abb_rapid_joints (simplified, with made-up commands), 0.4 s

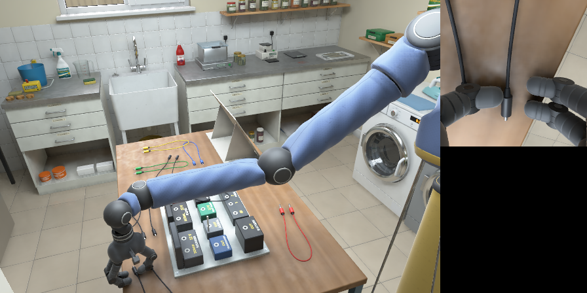R joints 44 21 20 42 -47 -90 25, 919 -619 5, -2 0 -100, 99 -11 -2, 24, tips 0 -23 158, 15 23 160, -15 23 160. Torso joints 942. Base. Camera 1113 112 871, -53 -69 -50, -78 62 -3
MoveAbsJ [43.8,20.7,19.8,42.1,-47.5,-90.2,25.3], v10, fine, tool0;
g_MoveTo 24.0;
Set_thumb [0.0,-23.1,157.8];
Set_index [15.2,23.4,160.0];
Set_middle [-15.2,23.5,160.1];
Set_torso [942.4];
Set_base [0.0,0.0,0.0];

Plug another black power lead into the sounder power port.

MoveAbsJ [42.9,20.7,20.0,43.1,-47.8,-89.3,25.4], v20, fine, tool0;
g_MoveTo 13.4;
Set_thumb [0.0,-17.7,158.5];
Set_index [15.2,16.6,160.0];
Set_middle [-15.2,16.7,160.1];
